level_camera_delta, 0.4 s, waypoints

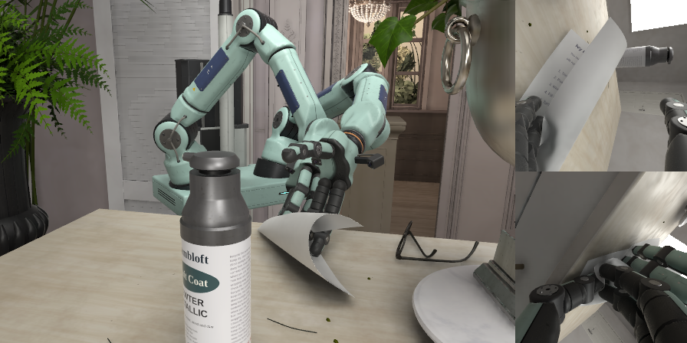R 68 271 768, -30 50 -81, 42 -70 -58, 0, tips 0 -7 177, 15 6 179, -15 7 179. L 73 193 644, -54 37 -75, -22 -93 -30, 152, tips 0 92 177, 15 -91 178, -15 -91 179. Camera 294, 0 22 98, 100 0 0

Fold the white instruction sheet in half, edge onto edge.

R500501500500500500500t500511495i500491496m500492497 L531487496500501501500i500500499m500493495
